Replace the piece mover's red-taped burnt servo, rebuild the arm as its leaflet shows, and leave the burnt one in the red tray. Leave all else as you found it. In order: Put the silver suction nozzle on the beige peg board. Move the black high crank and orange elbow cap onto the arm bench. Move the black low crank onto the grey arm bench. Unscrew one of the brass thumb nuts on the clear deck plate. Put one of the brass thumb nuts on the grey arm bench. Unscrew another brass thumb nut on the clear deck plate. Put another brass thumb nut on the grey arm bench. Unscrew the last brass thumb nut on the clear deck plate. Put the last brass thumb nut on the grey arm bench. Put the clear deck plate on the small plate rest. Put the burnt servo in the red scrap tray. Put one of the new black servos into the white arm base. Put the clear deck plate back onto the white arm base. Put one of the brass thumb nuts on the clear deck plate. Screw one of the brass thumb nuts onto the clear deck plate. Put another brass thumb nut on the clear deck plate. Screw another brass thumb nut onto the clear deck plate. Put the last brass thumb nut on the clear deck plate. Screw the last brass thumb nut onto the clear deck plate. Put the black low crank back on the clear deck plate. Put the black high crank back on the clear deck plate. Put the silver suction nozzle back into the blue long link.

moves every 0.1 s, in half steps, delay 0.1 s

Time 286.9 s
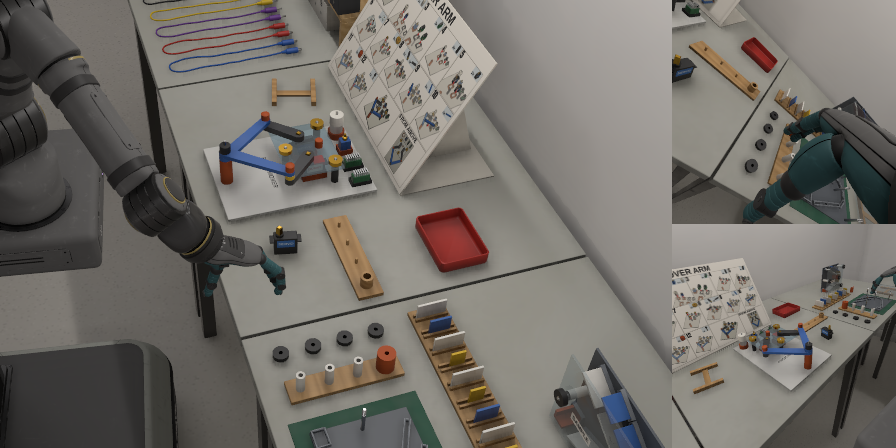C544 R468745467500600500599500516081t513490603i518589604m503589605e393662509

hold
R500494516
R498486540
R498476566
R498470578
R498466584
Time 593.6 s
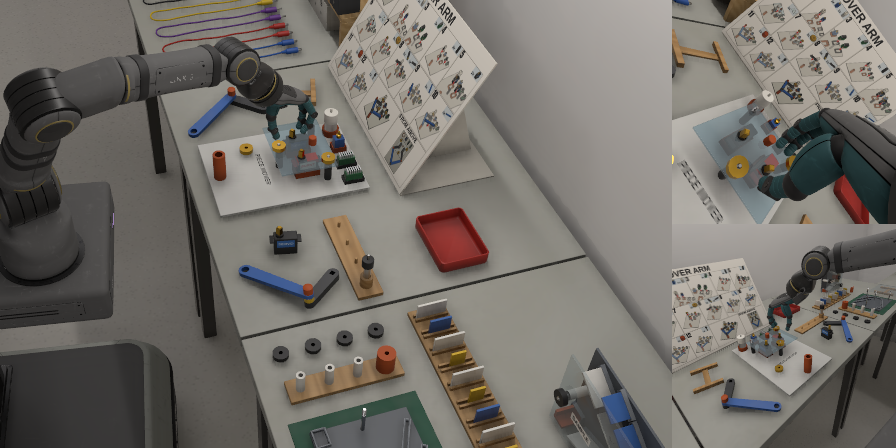C544 R481755569499600500585501552037t513515605i518564606m503564605e397698508

Re498510500
hold
hold
hold
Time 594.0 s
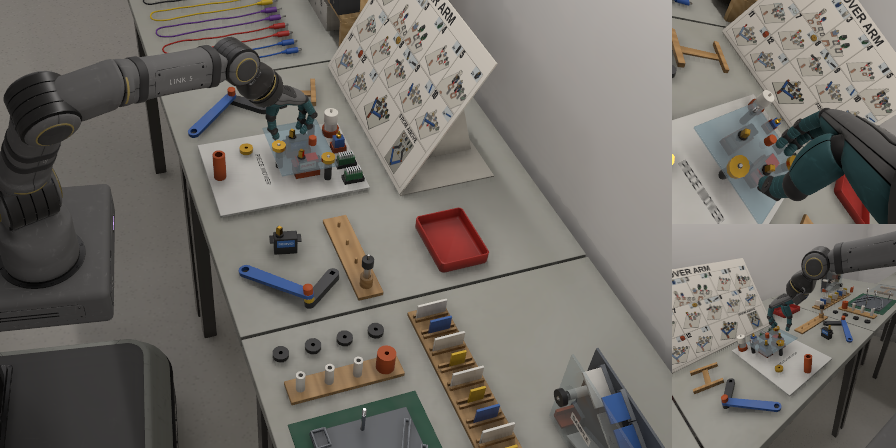C544 R481755569499600500585501552037t513515605i518564606m503564605e397699508

Re500508500
hold
hold
hold
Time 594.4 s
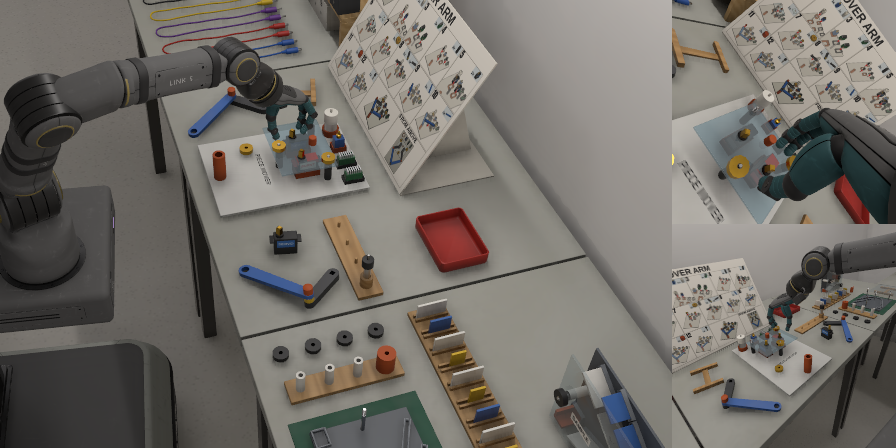C544 R481755569499600500585501552037t513515605i518564606m503564605e397700508

hold
hold
hold
Re500506500
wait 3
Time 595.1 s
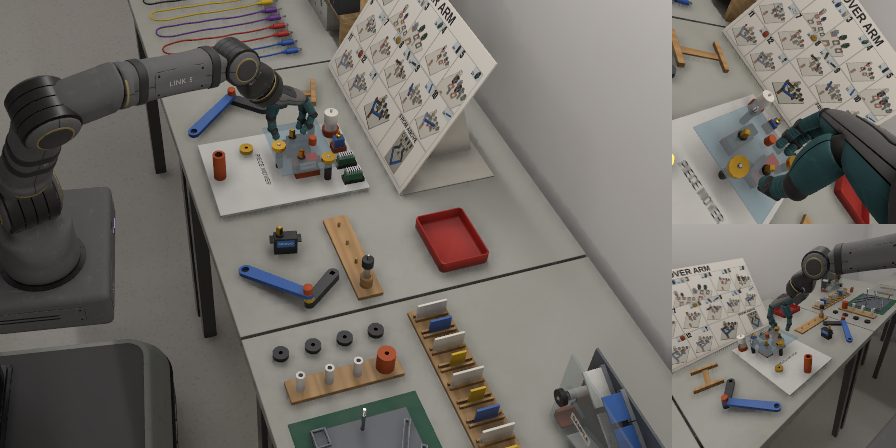C544 R481755569499600500585501552037t513515605i518564606m503564605e397701508

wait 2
R498502500500516500500
R498504500500530500500
R496506502500544500500
R496506504500550500500
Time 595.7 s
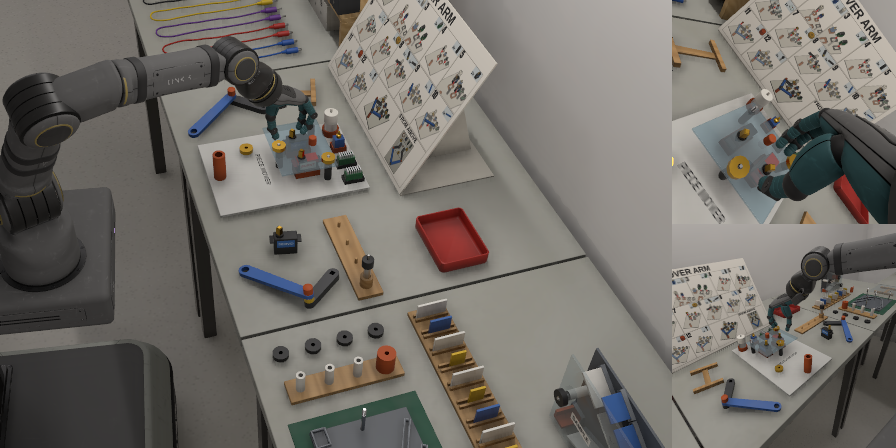C544 R481755569499600500588501548037t513515605i518564606m503564605e395700510

R496506504500552500500
R496506504500552500500
R496504504500552498500
R496504504500552498500
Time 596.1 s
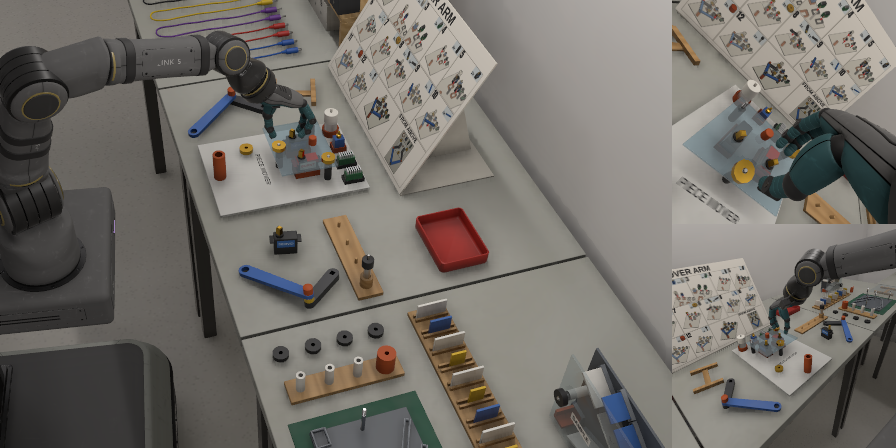C544 R480756570499600500597501523037t513515605i518564606m503564605e390696520

R496502504500552498500
R496504504500552500500
R496504502500552498500
R496506502498552498500
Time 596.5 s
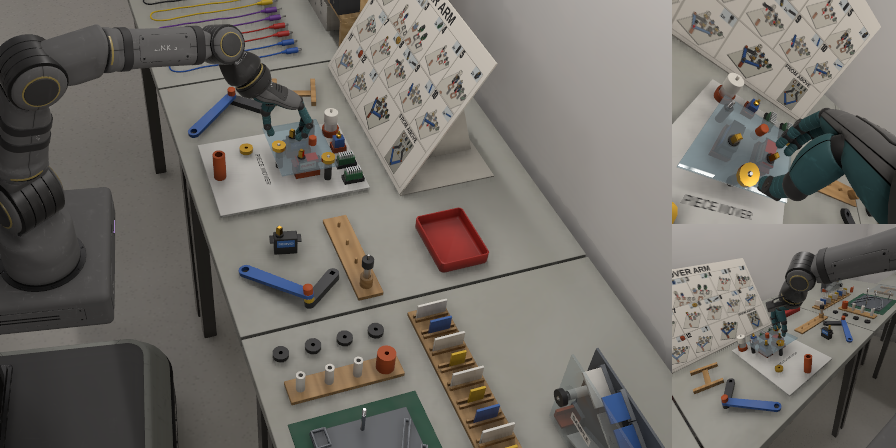C544 R479757571499600501600501496037t513515605i518564606m503564605e389696525

R496506502498552498500
R496506504500552500500
R496506504500552500500
R496506502500552500500
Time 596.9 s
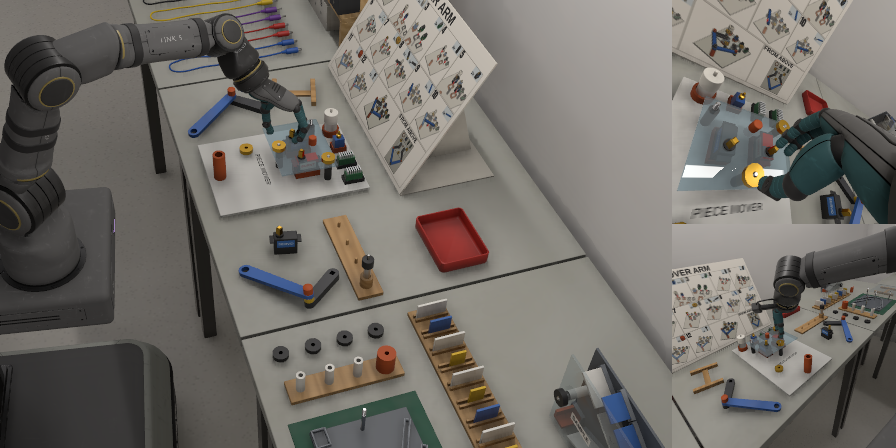C544 R479758571500600500595500469037t513515605i518564606m503564605e394697527

R496506502500552500500
R496506502500552500500
R494506504500552500500
R494506504498552500500
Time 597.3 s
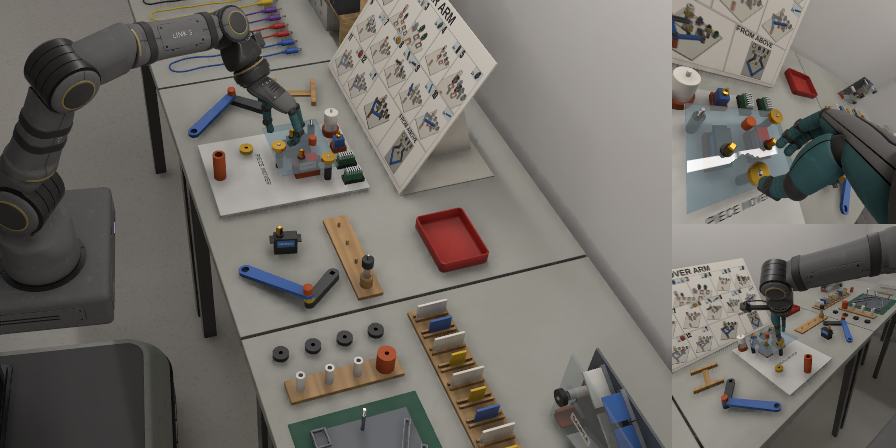C544 R478759572500600501581500441037t513515605i518564606m503564605e402700529

R494506504498552500500e546528520
R496506504498550500500
R498504500500536500500
R498502500500522500500
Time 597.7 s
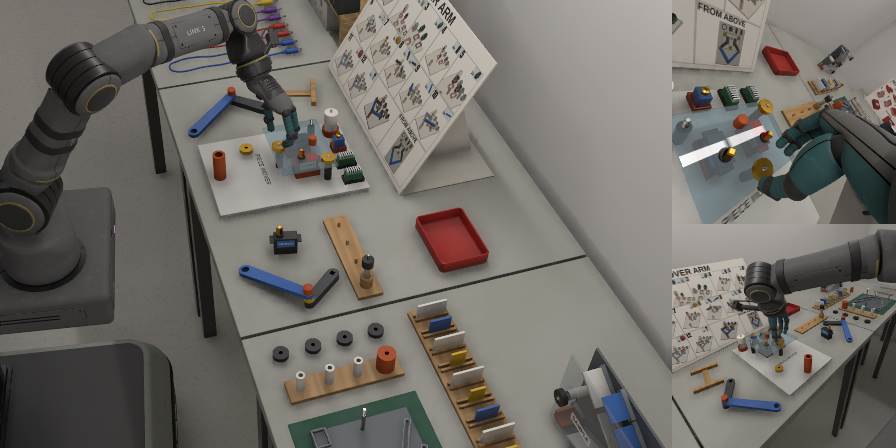C544 R477759573500600500564500423037t513515605i518564606m503564605e407703532

hold
hold
hold
hold
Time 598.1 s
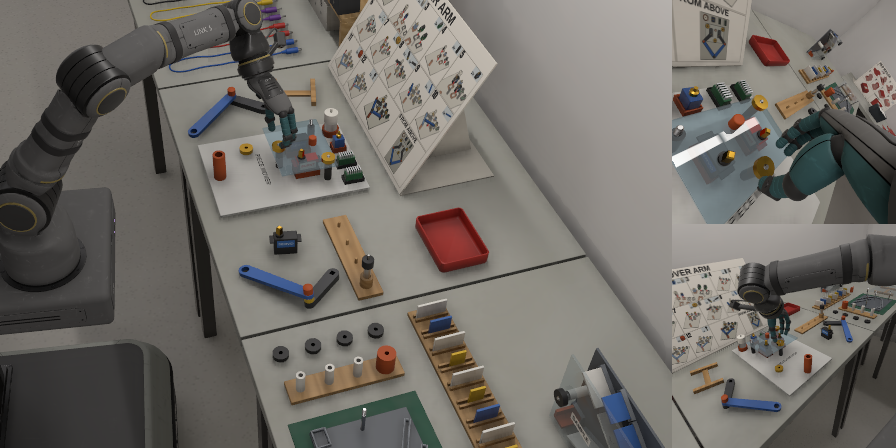C544 R477760573500600500557500418037t513515605i518564606m503564605e409705533

R502502498
R502506496
R502512496
R502514494
R502514494
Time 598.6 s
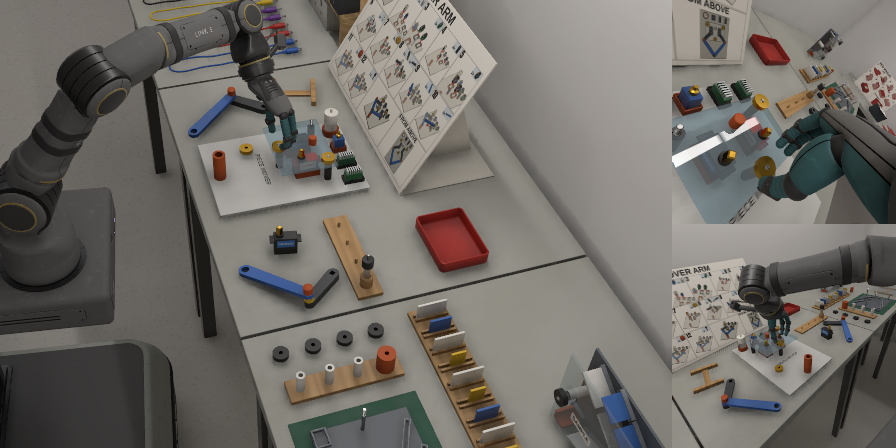C544 R477761573500600500557500418037t513515605i518564606m503564605e409705533

R504514494
R504514496
R502516496
R502516498
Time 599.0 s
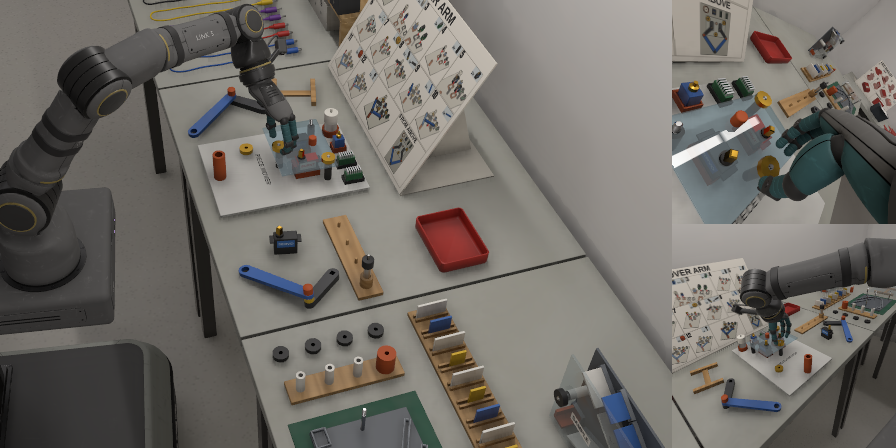C544 R477764572500600500557500418037t513515605i518564606m503564605e410705533

R500516498
R500512498
hold
hold
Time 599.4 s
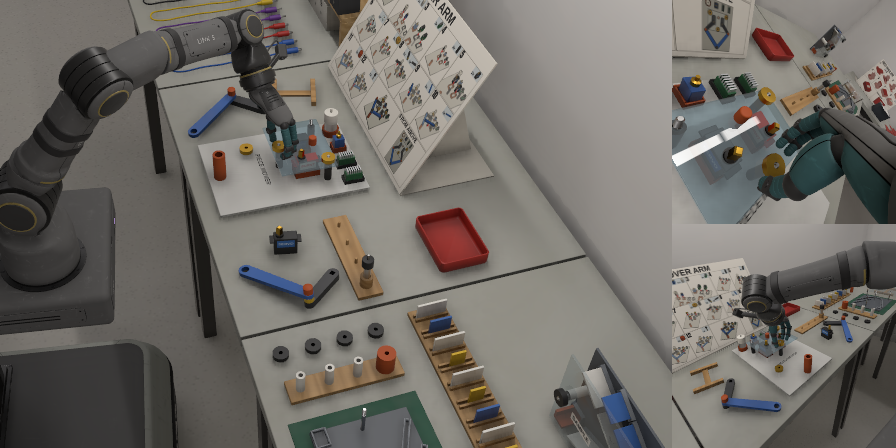C544 R477766572500600500557500418037t513515605i518564606m503564605e410705533

hold
Rt500501500i500497500m500498500
Rt500505500i500494500m500495500
hold
Rt500505500i500494500m500495500
Rt500504500i500494500m500495500
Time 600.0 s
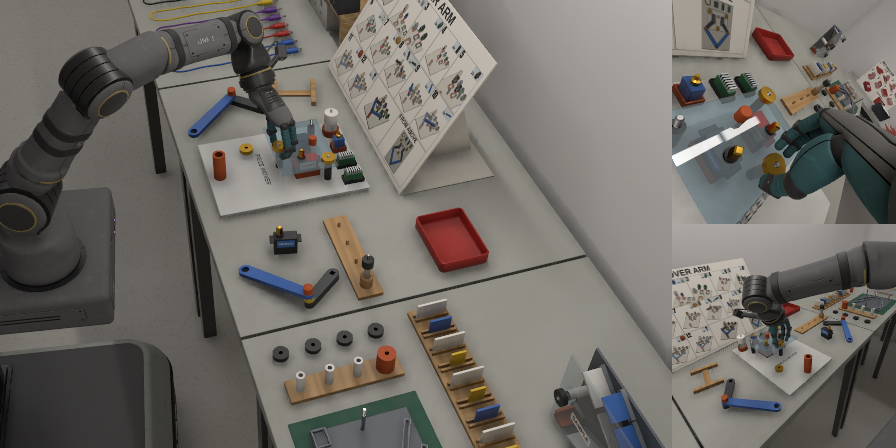C544 R477766572500600500557500418030t513517605i518560606m503561605e410705533

Rt500504500i500494500m500495500
Rt500505500i500494500m500495500
Rt499505500i500494500m500495500
Rt499503500i500494500m500495500
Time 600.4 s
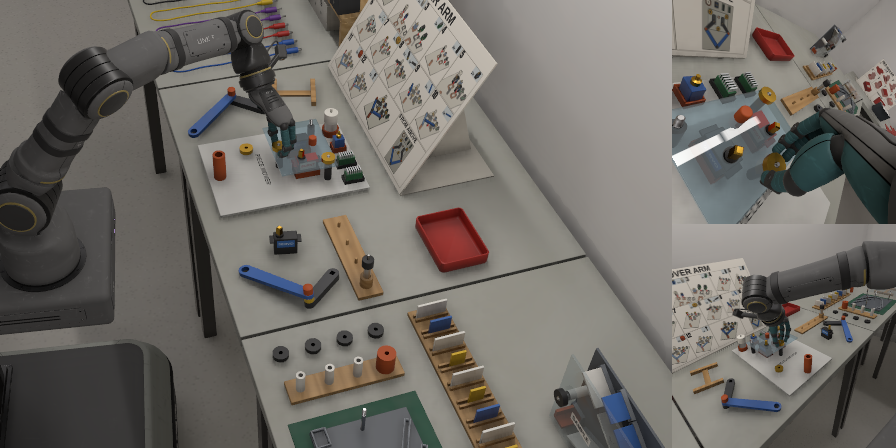C544 R477766572500600500557500418021t513521605i518553606m503555605e410705533

Rt499500500i500493500m500495500
Ri500498500m500494500
Rm500494499
R500502498i500500499m500494500
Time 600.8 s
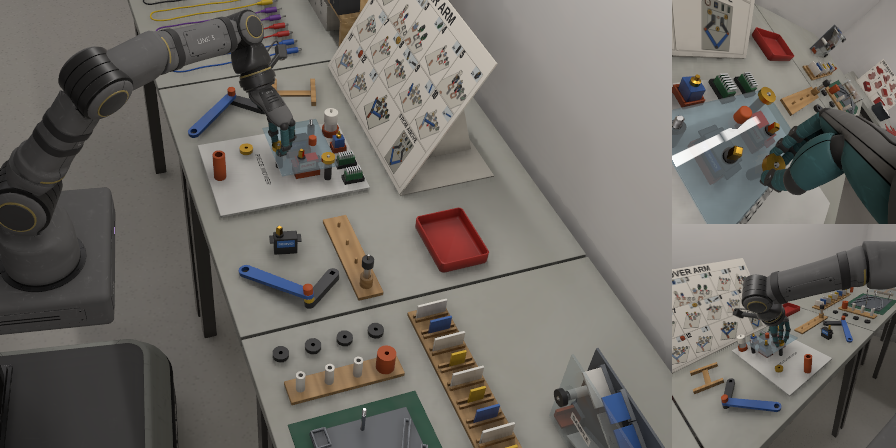C544 R477766572500600500557500418016t513521605i518548606m503550606e410705533

Rm501494499
R502502498t500509498i499493498m501498499
Rt501517495i499488496m501497497
Rt502523492i498484494m500495496
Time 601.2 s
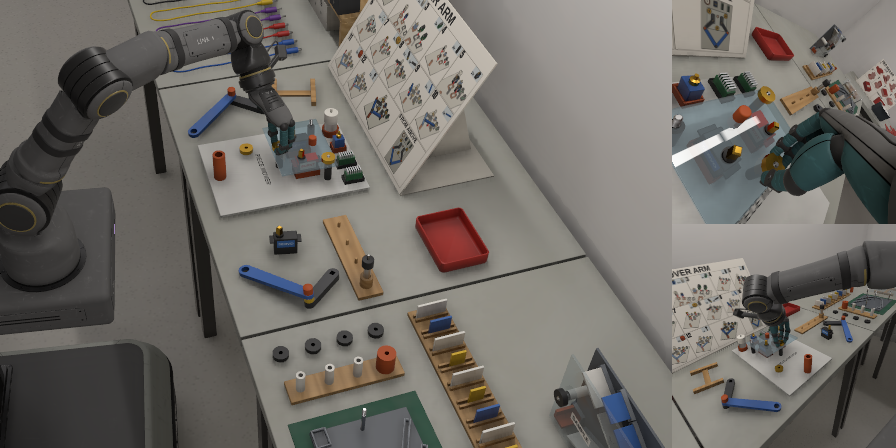C544 R477766572500600500557500418012t513522605i518548606m503546606e410705533

Rt501520494i499487495m500495497
Rt501517495i499488495m500496498
Rt501519494i500487495m501495498
R500502498500492500500t501521493i498486494m501494498
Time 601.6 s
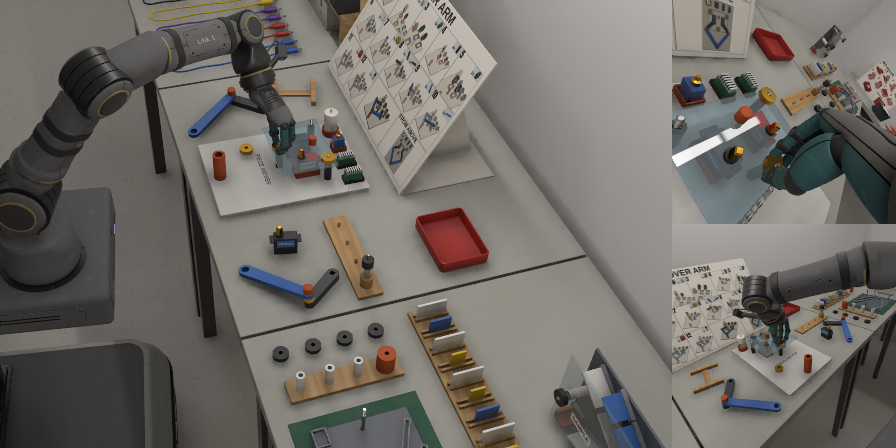C544 R477766572500600500557500418010t514523605i519546606m503546605e410705533

R500500498500476500500
R502500498500454500500
R500500498500436500500t501521493i498486494
R500500498500422500500m501493497e442468466
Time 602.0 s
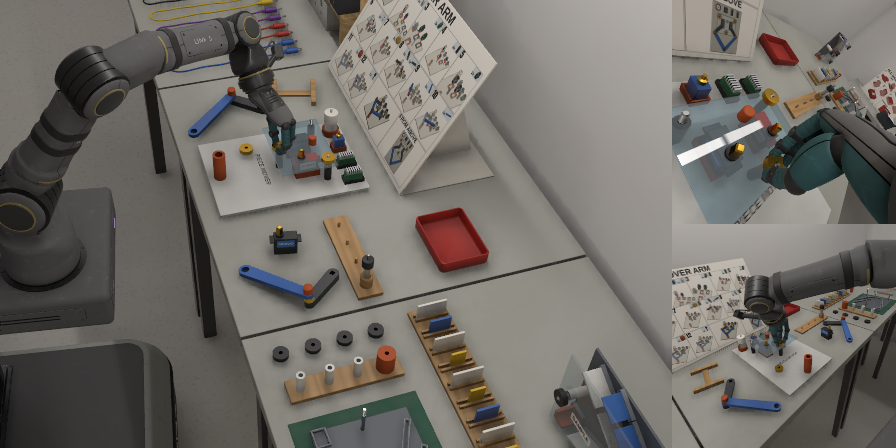C544 R477766572501600500564500423010t514524605i518546606m503546605e408704532

R500500498500502500500t501522493
Ri498485494
R502500498
hold
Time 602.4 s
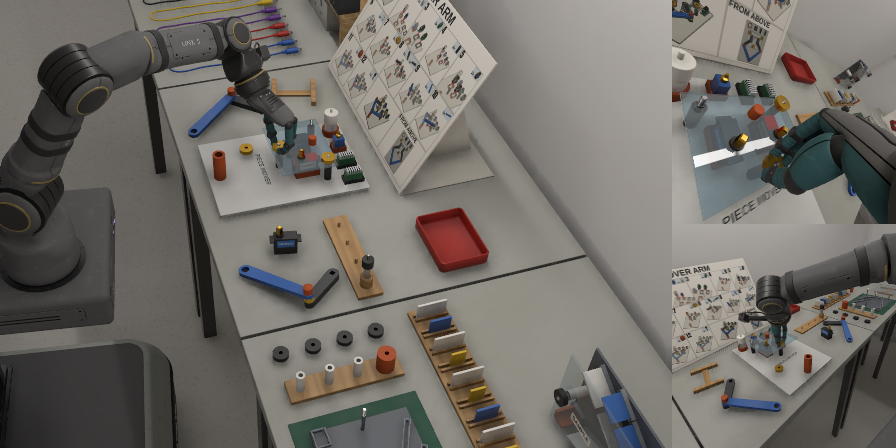C544 R477766572500600500575500433010t514524605i518546606m503546605e405702530

hold
Rm501492496
Rt502521494i499486495m501493497
Rt501510498i500494498m500497499
R500500498t501500500i500501500m500501500
Rt500499500i499503500m500503500
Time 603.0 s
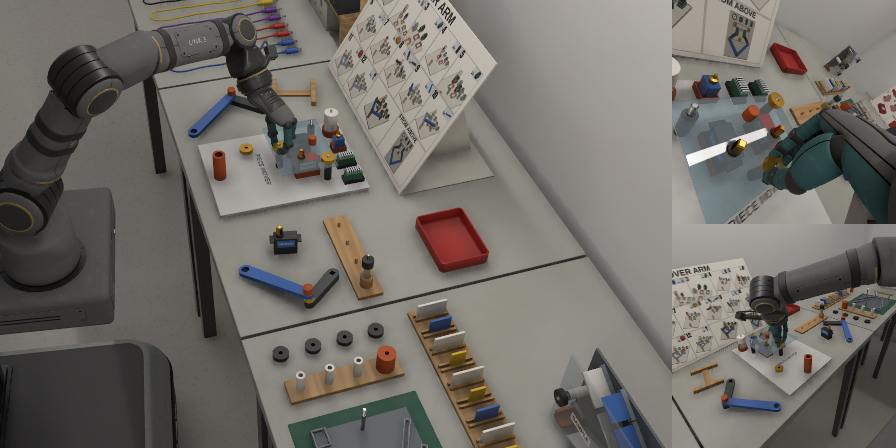C544 R478766572501600500570500428011t512523605i518546606m504547606e407703531

Rt500498499i500505499m500505499
Rt500498499i500506499m500506499
Rt501494499i500512499m500509500
Rt501490500i499514500m500512500
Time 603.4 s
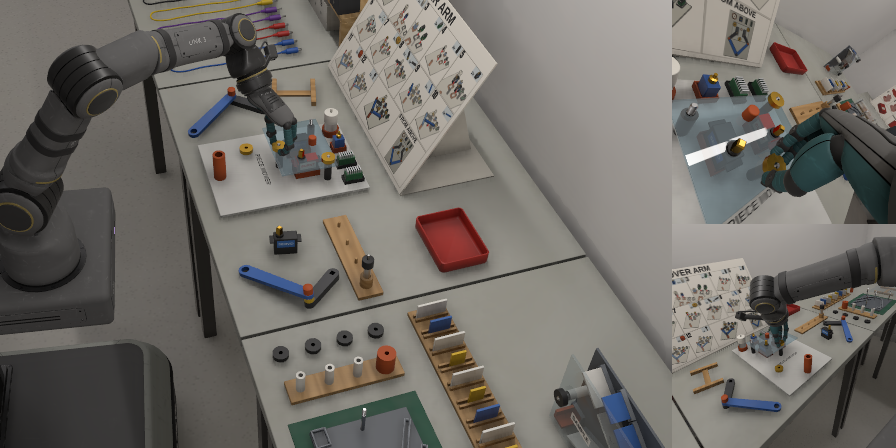C544 R478766572501600500570500428019t512520604i518551605m503552605e407703531

Rt500493500i500510500m500510500
Rt500498500i500505500
Rt500502500
hold
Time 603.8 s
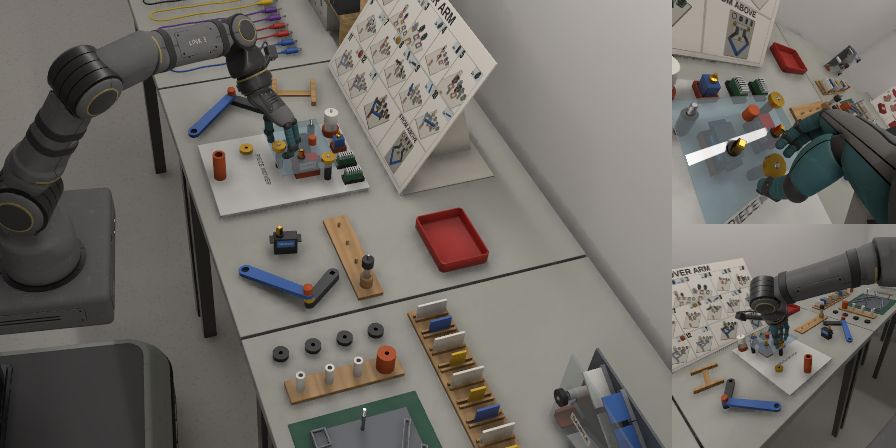C544 R478766572500600500570500428038t513513604i518563605m503563605e407703531

hold
hold
hold
hold
R500498500
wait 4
R498500498
hold
R498500500
R498500500
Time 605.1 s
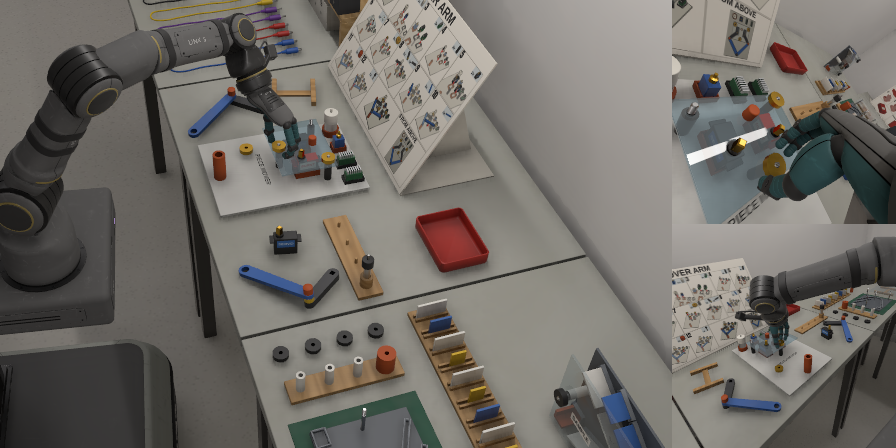C544 R477766572501600500570500428036t513515604i518563605m503563605e406703531

hold
hold
hold
Rt500503500i500497500m500497500
Rt500505500i500495500m500495500
